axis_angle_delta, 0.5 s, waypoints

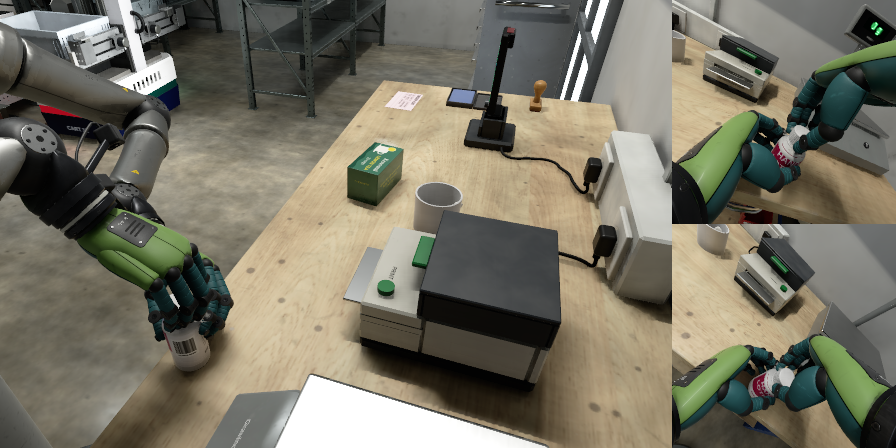R 489 90 102, 0 1 -100, 99 16 0, 20, tips 16 31 124, 23 63 125, 3 67 126, -13 60 121, -28 62 110. L 490 89 58, 41 -80 -43, -90 -43 -7, 37, tips 19 -21 124, 22 -72 126, 5 -73 126, -12 -70 121, -28 -65 110. Camera 804 -209 502, -28 75 -59, 94 34 -1

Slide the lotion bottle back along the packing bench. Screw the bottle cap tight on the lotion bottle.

right position: 0.1 -0.2 0.1; rotation: -0.01 0.00 -1.00 38.5; gripper: 0.4; thumb: 0.6 3.7 -1.8; index: -0.2 -2.1 -0.9; middle: 0.1 -1.7 -0.7; ring: 0.0 0.0 0.0; little: 0.0 0.0 0.0
left position: -0.1 0.1 -0.3; rotation: -0.73 0.52 0.44 0.5; gripper: 2.2; thumb: 0.1 -4.7 -2.1; index: -0.2 2.9 -1.1; middle: -0.1 1.6 -0.5; ring: -0.1 0.5 -0.1; little: 0.0 -0.1 0.0
